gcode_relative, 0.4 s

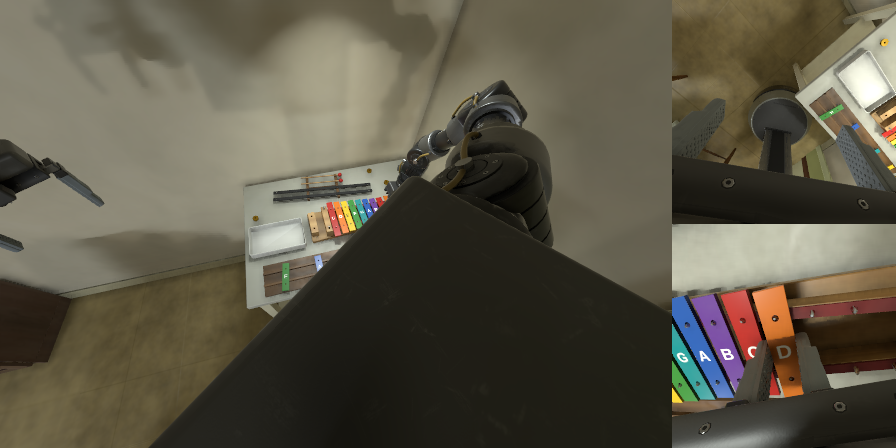R 305 -643 60, 13 18 -98, -56 -80 -22, 24. L 590 102 503, 0 0 -100, 0 -100 0, 110. Base. Head -49 57. Camera 96 -53 817, 36 -41 -84, -75 -66 0

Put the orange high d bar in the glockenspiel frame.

T1 G91 G1 X-0.4 Y-0.5 Z-0.4 A0.0 B0.0 C0.0 S36.3
